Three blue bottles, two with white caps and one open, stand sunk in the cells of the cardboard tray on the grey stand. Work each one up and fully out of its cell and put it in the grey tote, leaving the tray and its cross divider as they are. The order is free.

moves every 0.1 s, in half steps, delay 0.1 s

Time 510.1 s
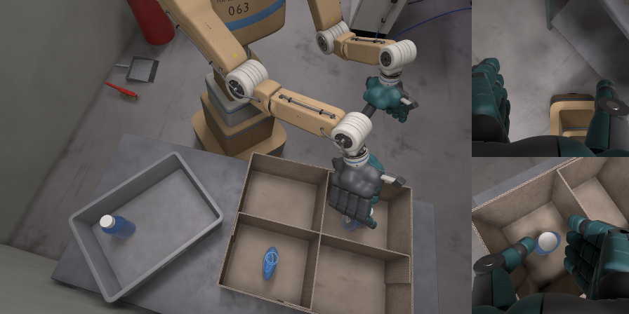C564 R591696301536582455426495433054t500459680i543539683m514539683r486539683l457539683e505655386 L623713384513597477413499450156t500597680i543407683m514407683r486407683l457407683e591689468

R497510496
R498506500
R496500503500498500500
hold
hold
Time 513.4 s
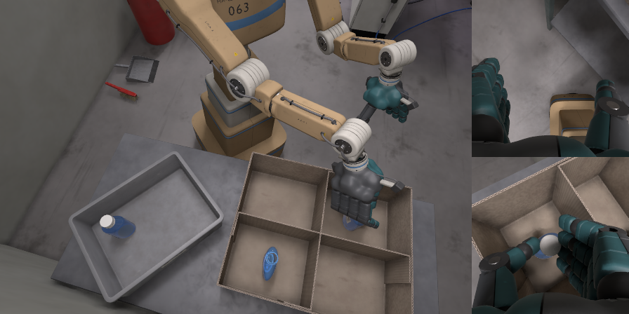C564 R592699300536582455427495432028t500470679i543524683m514524683r486524683l457524683e506654385 L623713384512597477413499450156t500597680i543407683m514407683r486407683l457407683e591689468

R490498503
hold
hold
hold
R494492503
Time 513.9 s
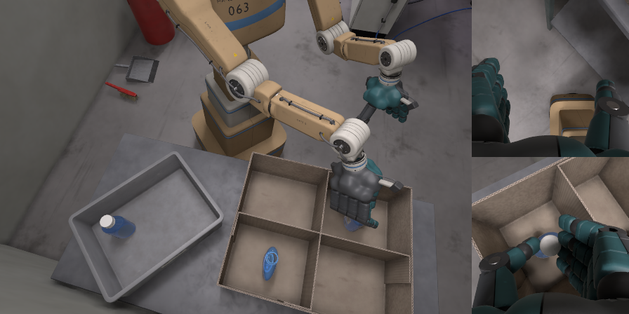C564 R591699300536582455427495432028t500470679i543524683m514524683r486524683l457524683e505654385 L623713384512597477413499450156t500597680i543407683m514407683r486407683l457407683e591689468

R494484503
R494470503
R496458503
R497448505
R497440505
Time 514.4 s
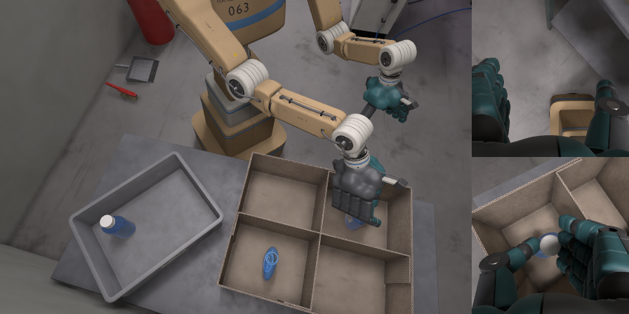C564 R591692300536582455427495432028t500470679i543524683m514524683r486524683l457524683e505653385 L623713384512597477413499450156t500597680i543407683m514407683r486407683l457407683e591689468

R496434503
R496432503
R496430503
R496428503
R496428503
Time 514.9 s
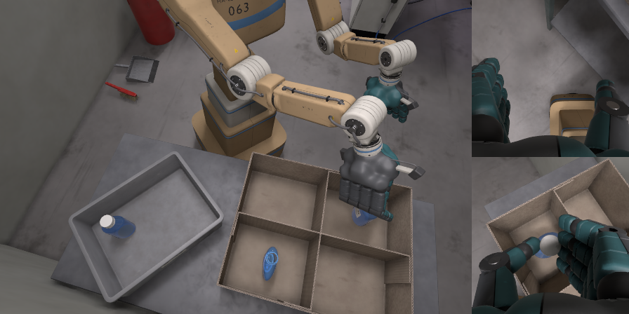C564 R591674300536582455427495432028t500470679i543524683m514524683r486524683l457524683e507646382 L623713384512597477413499450156t500597680i543407683m514407683r486407683l457407683e591689468

R494430503
R494434503
R496438503
R496448503
R494458503
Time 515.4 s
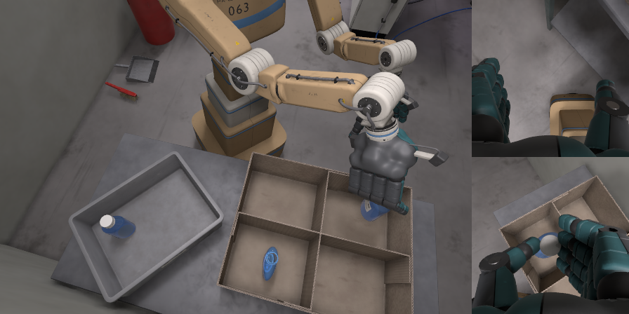C564 R591658300536582455427495432028t500470679i543524683m514524683r486524683l457524683e508636379 L623713384513597477413499450156t500597680i543407683m514407683r486407683l457407683e591689468

R494468503
R494480503
R496488503
hold
hold
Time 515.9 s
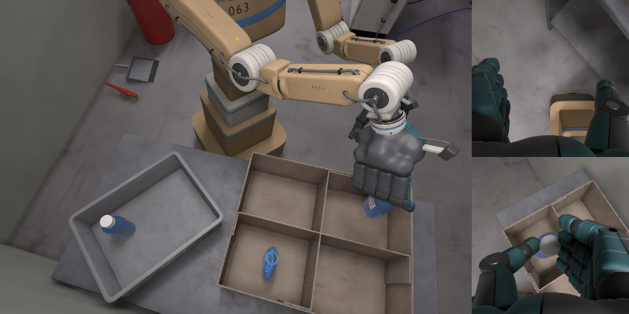C564 R591654300536582455427495432028t500470679i543524683m514524683r486524683l457524683e508633378 L623713384512597477413499450156t500597680i543407683m514407683r486407683l457407683e591689468

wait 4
R494498503
hold
hold
hold
R488496504500502500500
R479496505
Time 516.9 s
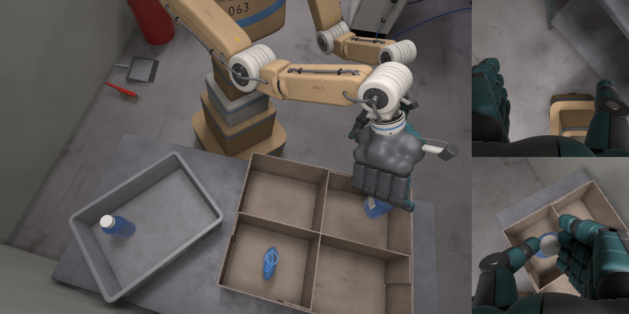C564 R590654300536582455426495432028t500470679i543524683m514524683r486524683l457524683e508634378 L623713384512597477413499450156t500597680i543407683m514407683r486407683l457407683e591689468

R466498505500504500500
R456498502500506500500
R444496502502508500500 L496496501
R432496504502508500500
R419496502500510502500
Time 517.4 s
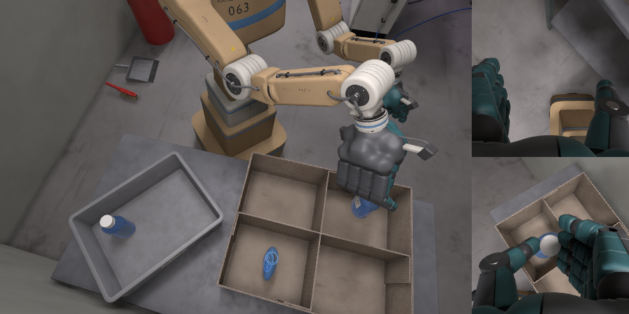C564 R578654300533582453423496437028t500470679i543524683m514524683r486524683l457524683e502644377 L623713384512597477413499450156t500597680i543407683m514407683r486407683l457407683e591689468

R411496501500512502500
R407496502502512502500
R405496502503512504500
R407496500503512504500
R409494497502512502500
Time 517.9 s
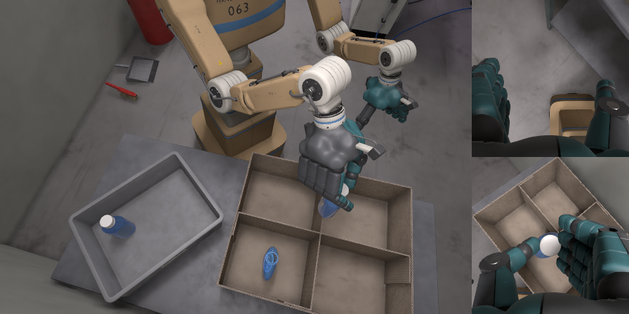C564 R554653301527582450416495445028t500470679i543524683m514524683r486524683l457524683e490654374 L623713384512597477413499450156t500597680i543407683m514407683r486407683l457407683e591689468

R409494497502514502500
R407494498503514504500
R409494497503512504500t500511497m500492497r500492497
R408494495500512502500
R408494495500512502500
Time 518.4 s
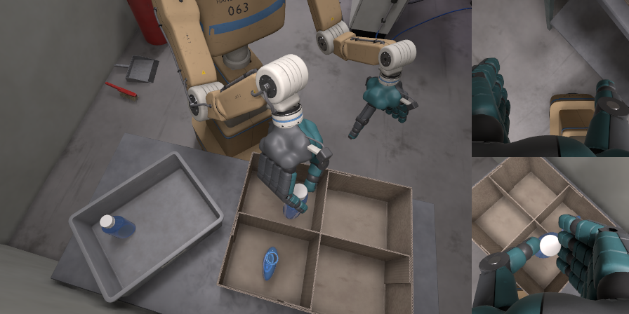C564 R530652300521583448411494455028t500470679i543523683m514523683r486523683l457523683e474658369 L623713384512597477413499450156t500597680i543407683m514407683r486407683l457407683e591689468

R408494495502512502500
R410494491502512502500
R409496489502514502500
R409498489502512502500
R412498493500512502500
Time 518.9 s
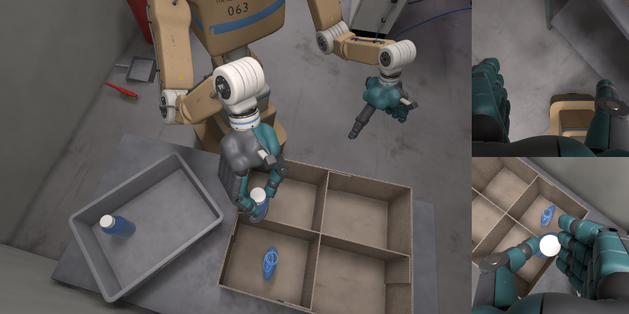C564 R506652297514584447406494466028t500470679i543523683m514523683r486523683l457523683e453658366 L623713384512597477413499450156t500597680i543407683m514407683r486407683l457407683e591689468

R412498493500514502500
R414498492502512502500
R414500491503512504500
R413504489501512504500
R413506489500512502500
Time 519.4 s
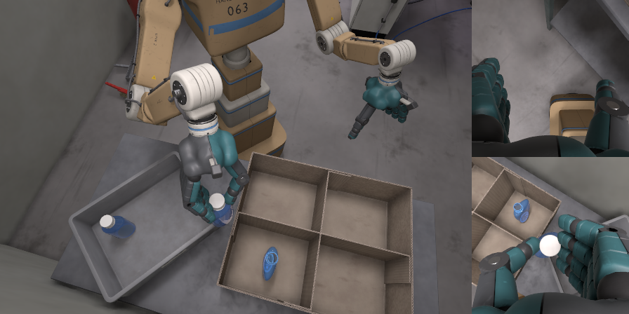C564 R482654294506584447403492477028t500470679i543523683m514523683r486523683l457523683e430654366 L623713384513597477413500450156t500597680i543407683m514407683r486407683l457407683e591689468

R413506489500512502500
R413508487500514502500
R415512484500514502500
R417518484500512502500
R419522484500512502500
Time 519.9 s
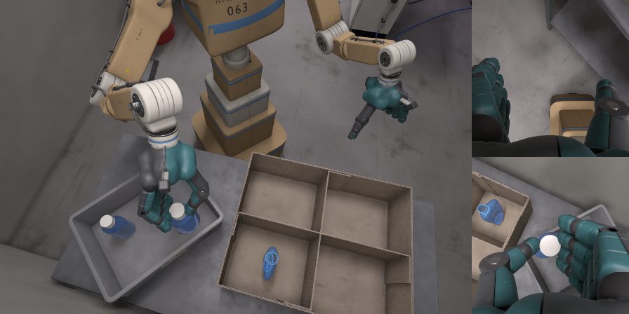C564 R459658289498585447401491488028t500470679i543523683m514523683r486523683l457523683e410647371 L623713384513597477413500450156t500597680i543407683m514407683r486407683l457407683e591689468

R419528486500512500500
R423534487500512500500
R427540486500512502500
R435548485500512502500
R441556486500512502500
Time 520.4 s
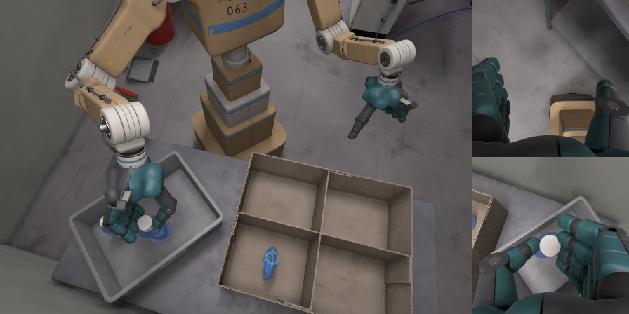C564 R439669284492585448400490499028t500470679i543523683m514523683r486523683l457523683e397645379 L623713384513597477413500450156t500597680i543407683m514407683r486407683l457407683e591689468

R450564487500512502500
R460566490498512502500
R473564492498512502500
R483558496498510502500
R492550499500508502500
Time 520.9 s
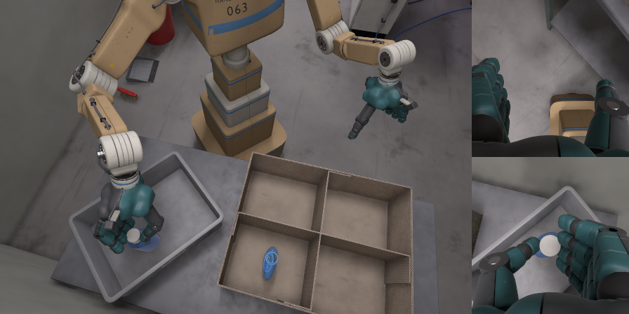C564 R428687280485585450401489510028t500470679i543523683m514523683r486523683l457523683e397653383 L623713384513597477413500450156t500597680i543407683m514407683r486407683l457407683e591689468

R496540501500506500500
R498530500500504500500
R498520502
R498510502498502500500
R498502502
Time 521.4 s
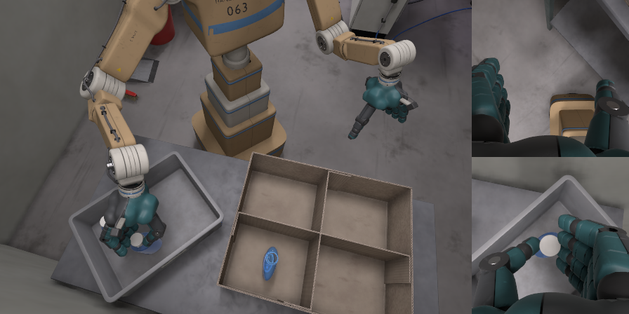C564 R427696280483585451402488513028t500470679i543523683m514523683r486523683l457523683e399658384 L623713384513597477413500450156t500597680i543407683m514407683r486407683l457407683e591689468

hold
R501496504
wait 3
R503494504
R505492503
hold
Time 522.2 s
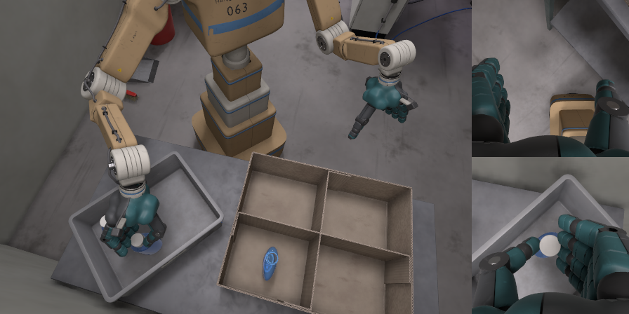C564 R428696280483585450402489513028t500470679i543523683m514523683r486523683l457523683e400658384 L623713384513597477413500450156t500597680i543407683m514407683r486407683l457407683e591689468

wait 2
R501496504
R503498506
R505502507
R507502509
R507504509
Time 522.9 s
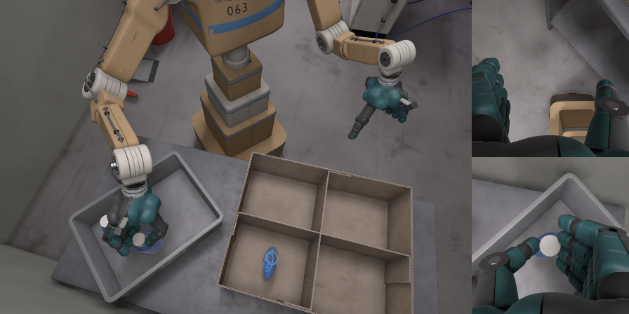C564 R429697280483585450402489513028t500470679i543523683m514523683r486523683l457523683e400659384 L623713384513597477413500450156t500597680i543407683m514407683r486407683l457407683e591689468

R503502506
R501502504
R501502504
R501502504
R499500504
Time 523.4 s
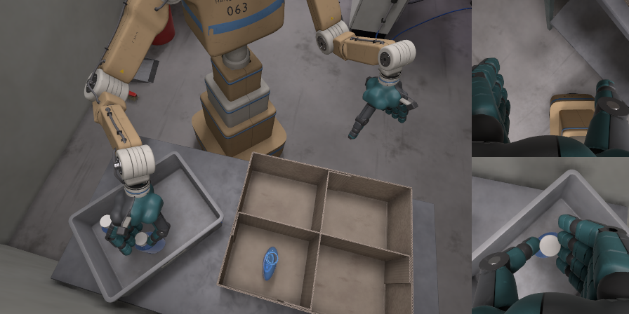C564 R429699281483585450402489513028t500470679i543523683m514523683r486523683l457523683e401661385 L623713384513597477413500450156t500597680i543407683m514407683r486407683l457407683e591689468

R499500504
R501500504
R500500502
R500496502
hold
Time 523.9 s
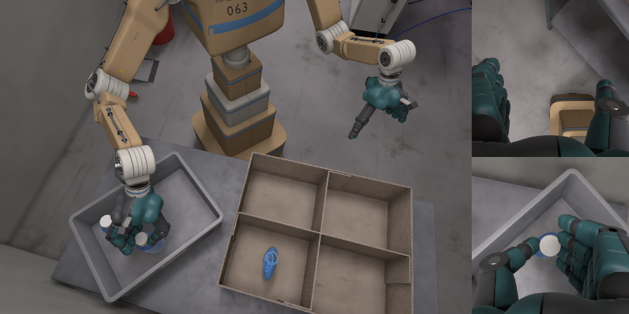C564 R429699281483585450402489513028t500470679i543523683m514523683r486523683l457523683e401661385 L623713384513597477413500450156t500597680i543407683m514407683r486407683l457407683e591689468

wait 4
Rt500508499i500496499m500494498r500494498l500496499
Rt500503500i500499500m500498500r500498500l500499500
Rt500499500i500501500m500501500r500501500l500501500
Ri500502500m500502500r500502500l500502500
Rt500498500i500502500m500502500r500502500l500502500
Rt500498500i500502500m500502500r500502500l500502500
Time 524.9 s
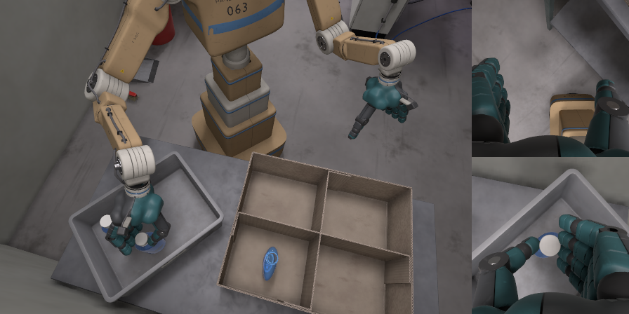C564 R429699281483585450402489513032t500468680i543525683m514525683r486525683l457525683e401661385 L623713384513597477413500450156t500597680i543407683m514407683r486407683l457407683e591689468

Rt500494500i500507500m500507500r500508500l500507500
Rt500487500i500513500m500513500r500513500l500513500
Ri500513500m500513500r500514500l500513500
Rt500493500
Rr500504500
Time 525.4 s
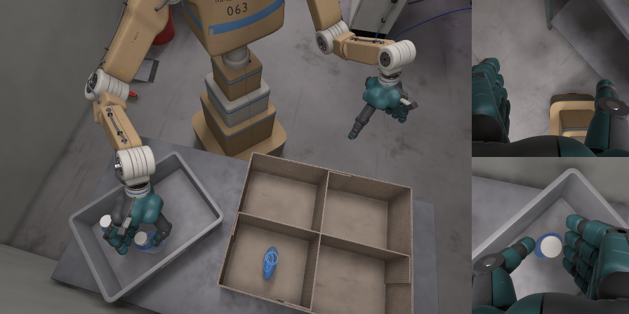C564 R429700281483585450402489513055t500458680i543539684m514539684r486539684l457539684e401661385 L623713384513597477413500450156t500597680i543407683m514407683r486407683l457407683e591689468

hold
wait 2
R501488504
R501478506
R501464508
R503454508
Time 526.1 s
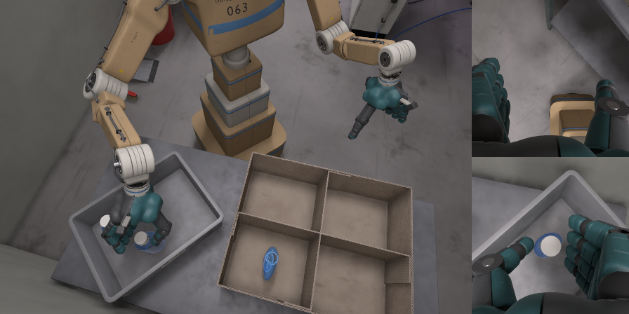C564 R429696281483585450402489513057t500457680i543540684m514540684r486540684l457540684e400659384 L623713384513597477413500450156t500597680i543407683m514407683r486407683l457407683e591689468

R505442507
R511432506
R521422505502498500500
R535422503504494499500
R553430500504492499500
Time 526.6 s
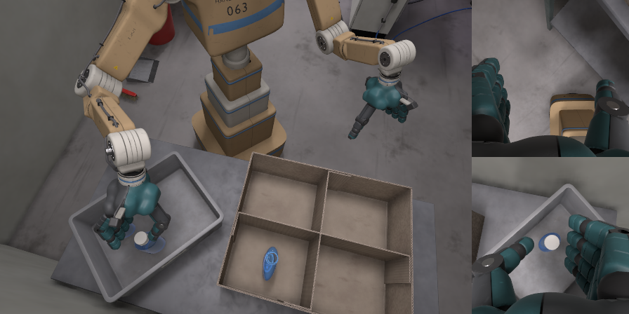C564 R434678282485586451401489511057t500457680i543540684m514540684r486540684l457540684e401651379 L623713384513597477413500450156t500597680i543407683m514407683r486407683l457407683e591689468

R568446496504490499500
R580460494504488499500
R586472493506490499500
R588480495506490497500
R588488495504490497500
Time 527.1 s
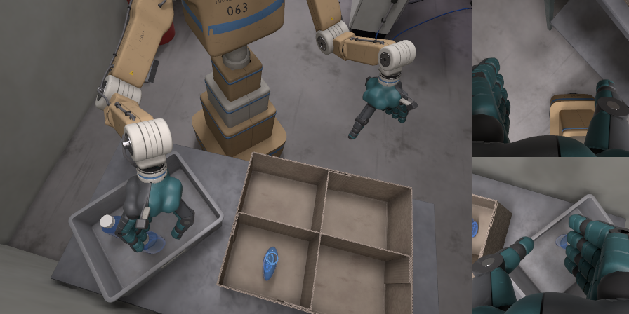C564 R455669280491588454401490501057t500457680i543540684m514540684r486540684l457540684e420652369 L623713384513597477413500450156t500597680i543407683m514407683r486407683l457407683e591689468

R586494495502490500500
R588498495504488499500
R588502495504488499500
R588506495504490497500
R588508495504490497500
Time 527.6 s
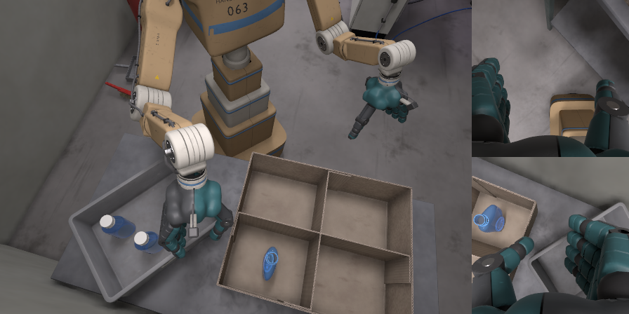C564 R479670277496590457401491491057t500457680i543540684m514540684r486540684l457540684e442654364 L623713384513597477413500450156t500597680i543407683m514407683r486407683l457407683e591689468

R588510495502490498500
R586512493502488498500
R586516493504488497500
R584520492504490497500
R582522492502490498500
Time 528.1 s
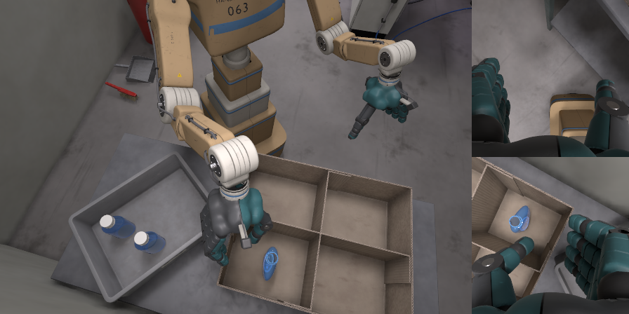C564 R503676274501592461402493480057t500457680i543540684m514540684r486540684l457540684e462651363 L623713384513597477413500450156t500597680i543407683m514407683r486407683l457407683e591689468

R572522493502490498500
R562522495502492498500
R550520495502492498500
R538518494
R524512498500496500500
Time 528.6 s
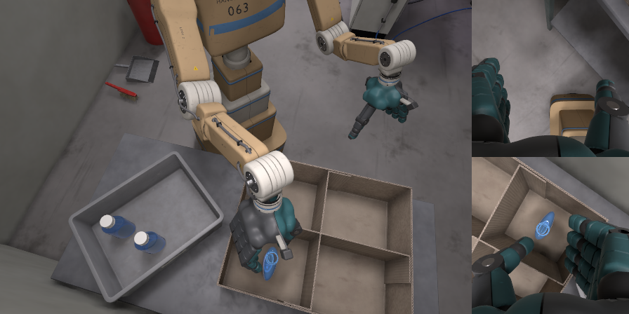C564 R519682272505593464404495473057t500457680i543540684m514540684r486540684l457540684e474646364 L623713384513597477413500450156t500597680i543407683m514407683r486407683l457407683e591689468

R514508500
hold
R499498504500500498500
hold
hold
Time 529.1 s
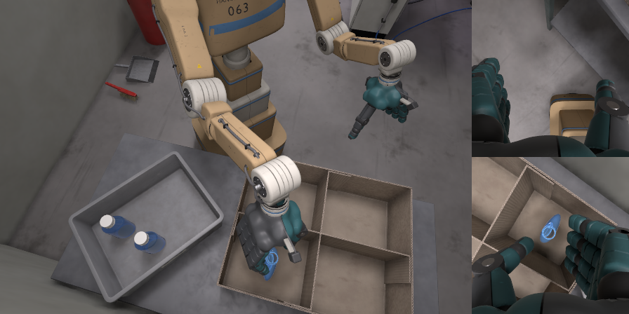C564 R521684271506593465404495471057t500457680i543540684m514540684r486540684l457540684e476645364 L623713384513597477413500450156t500597680i543407683m514407683r486407683l457407683e591689468

R498500502t500502500i500497500m500497500r500497500l500497500
R500504502i500499500m500499500r500499500l500499500
R500510502t500506500i500497500m500497500r500497500l500497500
R500516502t500500501i500499500m500499500r500499500l500499500
R500522500t500505500i500497500m500497500r500497500l500497500
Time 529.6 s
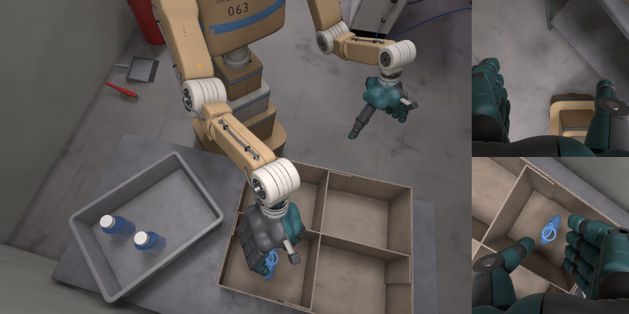C564 R522687271506593465404495471052t500460680i543538684m514538684r486538684l457538684e476645364 L623713384513597477413500450156t500597680i543407683m514407683r486407683l457407683e591689468

R502526500t500501500i500499500m500499500r500499500l500499500
R502526500t500505499i500498500m500498500r500498500l500498500
R500528500498500500500t500499500i500499500m500499500r500499500l500499500
R500528498t500499500
R500526498
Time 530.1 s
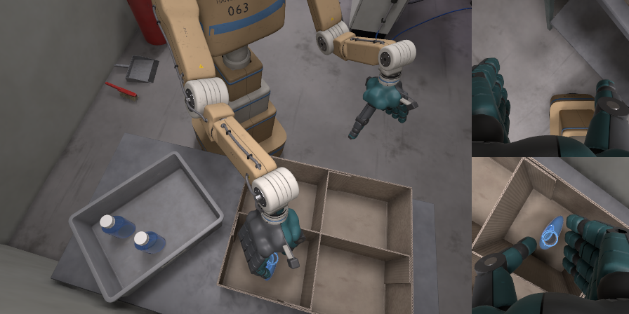C564 R522696269505593465404495471049t500462680i543536684m514536684r486536684l457536684e478646365 L623713384513597477413500450156t500597680i543407683m514407683r486407683l457407683e591689468

R500522500
R498518502
R499512504
R499506504
hold
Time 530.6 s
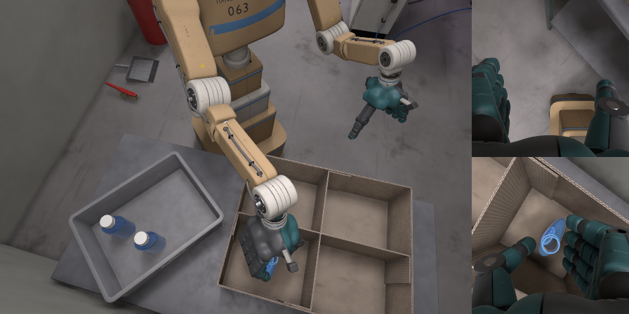C564 R523701267505593464404495471049t500461680i543536684m514536684r486536684l457536684e479645365 L623713384513597477413500450156t500597680i543407683m514407683r486407683l457407683e591689468

hold
hold
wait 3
R495496509
hold
hold
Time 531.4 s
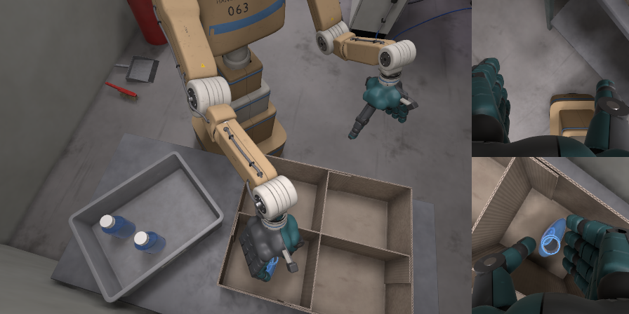C564 R522701268505593464404495471049t500461680i543536684m514536684r486536684l457536684e479646365 L623713384513597477413500450156t500597680i543407683m514407683r486407683l457407683e591689468

hold
Rt500502500i500497500m500497500r500497500l500497500
R499494504t500505500i500495500m500495500r500495500l500495500
Ri500495500m500495500r500495500l500495500
Ri500495500m500495500r500495500l500495500
Rt500504500i500495500m500495500r500495500l500495500
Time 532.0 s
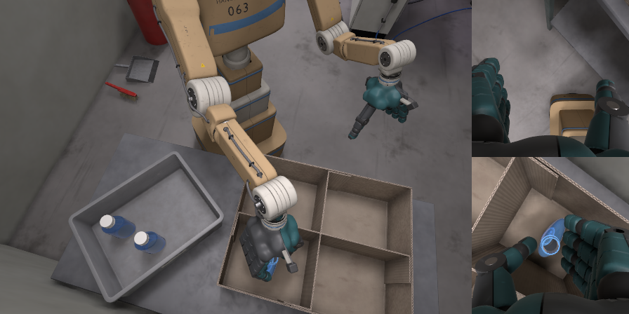C564 R523701267505593464404495471041t500464680i543531683m514531683r486531683l457531683e479645365 L623713384513597477413500450156t500597680i543407683m514407683r486407683l457407683e591689468

Rt500504500i500495500m500495500r500495500l500495500
Rt500504500i500495500m500495500r500495500l500495500
Rt500504500i500495500m500495500r500495500l500495500
Rt500504500i500495500m500495500r500495500l500495500
Rt500504500i500495500m500495500r500495500l500495500
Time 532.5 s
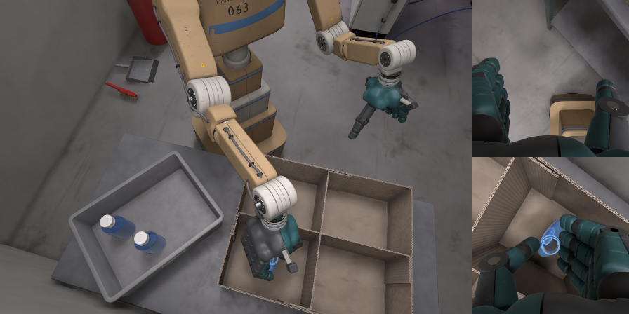C564 R523701267505593464404495471030t500469680i543524683m514524683r486524683l457524683e479645365 L623713384513597477413500450156t500597680i543407683m514407683r486407683l457407683e591689468

Rt500504500i500495500m500495500r500495500l500495500
Rt500499500i500495500m500495500r500501500l500495500
Ri500495500m500495500l500495500
Ri500495500m500500499r500502500l500495500
Ri500495500m500501500l500495500
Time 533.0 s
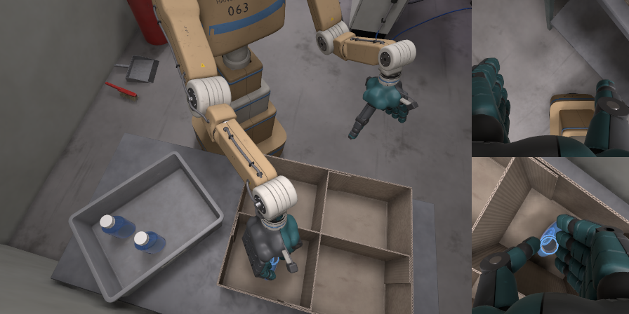C564 R522701267505593464404495471025t500469680i543520684m514520684r486520684l457520684e479645365 L623713384513597477413500450156t500597680i543407683m514407683r486407683l457407683e591689468

Ri500494500m500501500l500494500
hold
hold
hold
Ri500494500l500494500
Rt500501500
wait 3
Rt500501500i500494500l500494500
hold
hold
Ri500493499l500493499
Rt500505499i500497499m500497499r500497499l500497499
Rt500511497i500494498m500495498r500495498l500494498
R497496508t500516495i500493497m500493497r500493497l500493497
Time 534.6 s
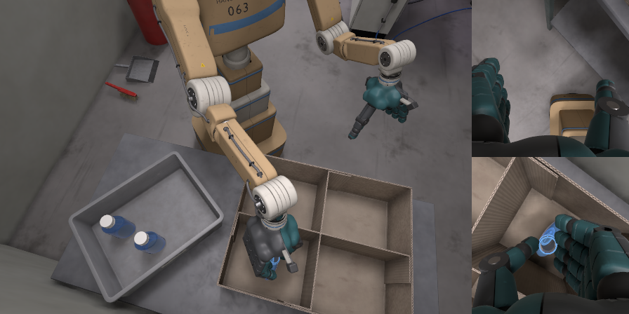C564 R523701267505593464404495471024t500468681i543517684m514517684r486517684l457517684e479645365 L623713384513597477413500450156t500597680i543407683m514407683r486407683l457407683e591689468

hold
R497494507i500493498m500493498r500493498l500493498
hold
hold
hold
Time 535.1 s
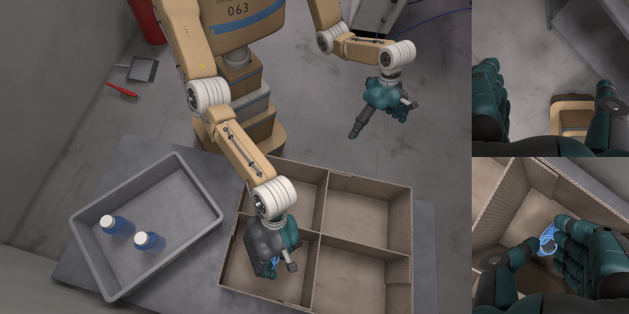C564 R522701268505593464404495471021t500470680i543516684m514516684r486517684l457516684e479645365 L623713384513597477413500450156t500597680i543407683m514407683r486407683l457407683e591689468

hold
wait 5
R497488507
R497482507
R499470506
R499460508
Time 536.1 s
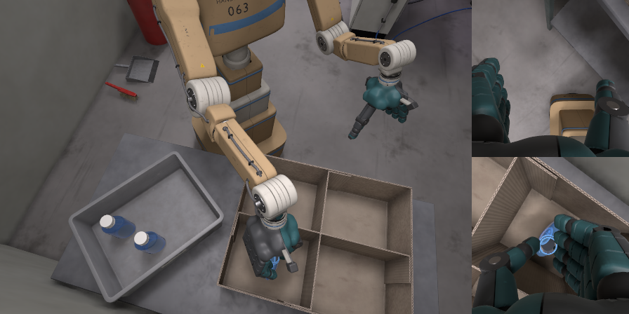C564 R522698267505593464404495471021t500470680i543516684m514516684r486517684l457516684e479645365 L623713384513597477413500450156t500597680i543407683m514407683r486407683l457407683e591689468

R499448506
R497444507
R497436507
R499432506
R499428506
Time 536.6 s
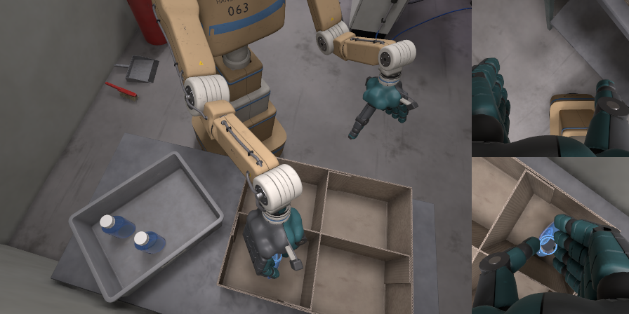C564 R522683268506593464404495471021t500470680i543516684m514516684r486517684l457516684e478640363 L623713384513597477413500450156t500597680i543407683m514407683r486407683l457407683e591689468

R499430506
R499430506
R499432506
R497436507
R497440507
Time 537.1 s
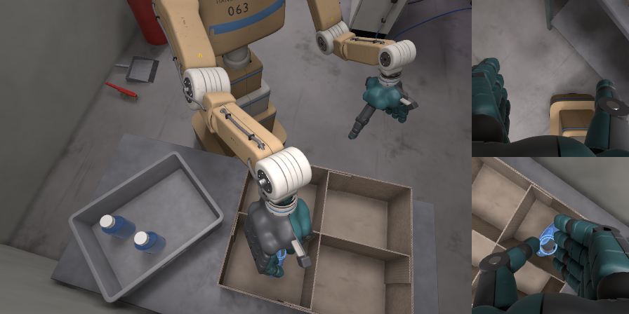C564 R523666268506593464404495471021t500470680i543516684m514516684r486517684l457516684e479630361 L623713384513597477413500450156t500597680i543407683m514407683r486407683l457407683e591689468

R497448507
R499456506
R497468507
R497478507
hold
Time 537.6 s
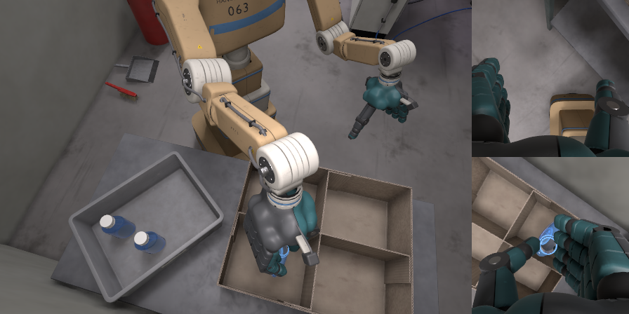C564 R523656268505593464404495471021t500470680i543516684m514516684r486517684l457516684e480623360 L623713384513597477413500450156t500597680i543407683m514407683r486407683l457407683e591689468

R497494507
hold
hold
R491496505
R480496503
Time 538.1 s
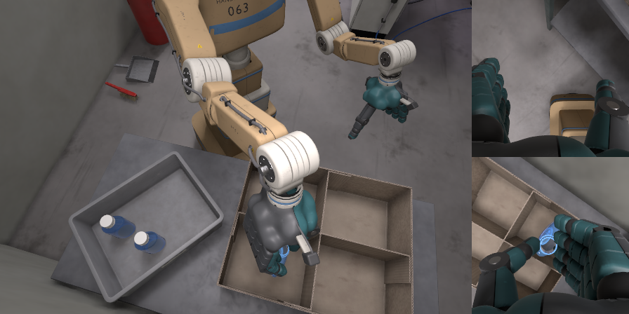C564 R522656268505593464404495471021t500470680i543516684m514516684r486517684l457516684e480623360 L623713384513597477413500450156t500597680i543407683m514407683r486407683l457407683e591689468

R468496503500502500500
R460496504500504498500
R450496505500504498500
R438498505500506500500
R428498509500506500500
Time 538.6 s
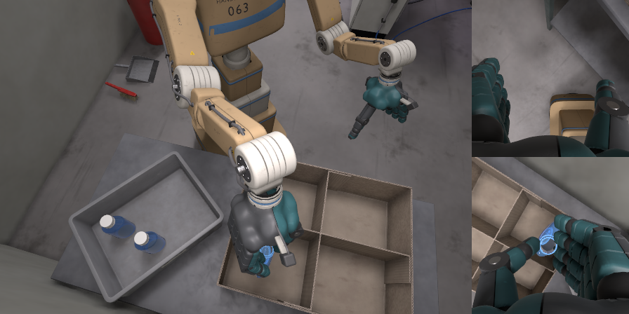C564 R510656268505593464403495475021t500470680i543516684m514516684r486517684l457516684e472629358 L623713384513597477413500450156t500597680i543407683m514407683r486407683l457407683e591689468

R421498512500508500500
R418498518500508500500
R421500524502508500500
R423500528502506500500
R424500531502506500500
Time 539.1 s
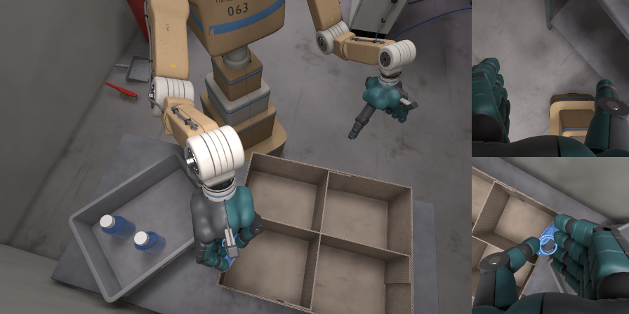C564 R489656272502593463402495481021t500470680i543516684m514516684r486517684l457516684e453639358 L623713384513597477413500450156t500597680i543407683m514407683r486407683l457407683e591689468

R427502537502508500500
R428504543502508502500
R430506549502508502500
R433508550500508500500
R433510554502508500500
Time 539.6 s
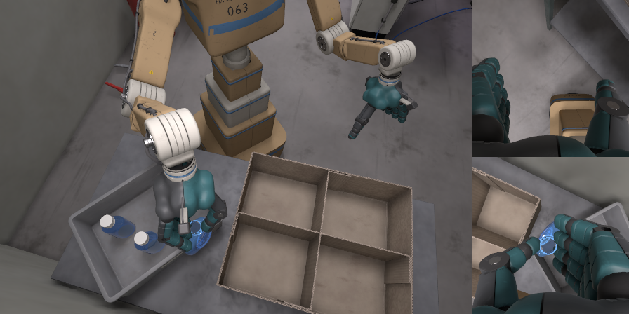C564 R470659283499593462401494488021t500470680i543516684m514516684r486516684l457516684e432646363 L623713384512597477413500450156t500597680i543407683m514407683r486407683l457407683e591689468

R435510556502508500500
R440512557502506500500
R444518559502506500500
R446524559502508500500
R450530556502508498500
